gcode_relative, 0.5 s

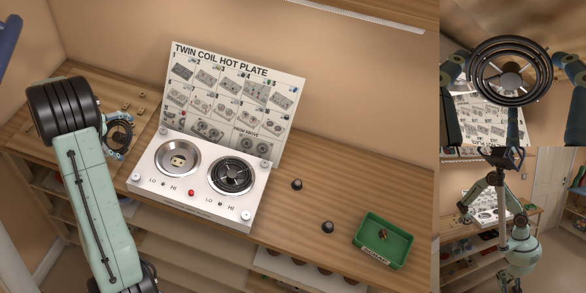R 412 295 89, 51 -27 -82, 77 56 29, 121, tips 0 -72 148, 58 33 147, -59 34 148. Base. Camera -177 -218 1030, 57 17 -80, 35 -94 5

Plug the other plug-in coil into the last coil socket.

G91 G1 X-0.2 Y-0.3 Z6.6 A0.0 B0.0 C0.0 S106.4
M100 (index) 0.4 -0.5 1.0
M100 (middle) -0.9 -1.9 0.0
